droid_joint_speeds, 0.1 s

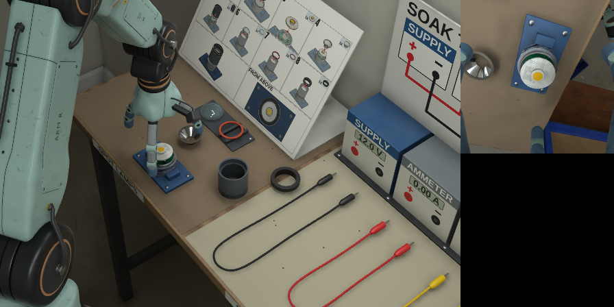R joints 12 22 115 3 35 -136, 414 -93 84, 0 0 -100, -53 85 0, 142, tips 0 -81 147, 69 40 147, -70 40 147. Torso joints 269. Base. Camera -595 -373 1169, 67 9 -73, 14 -99 0

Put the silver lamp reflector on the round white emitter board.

[0.05, 0.15, -0.41, -0.01, 0.27, -0.04, 0.14, 0.000, 0.000, 0.000, -0.011, -0.006, 0.002, 0.011, -0.007, 0.002, 0.000, 0.000, 0.000, 0.00]
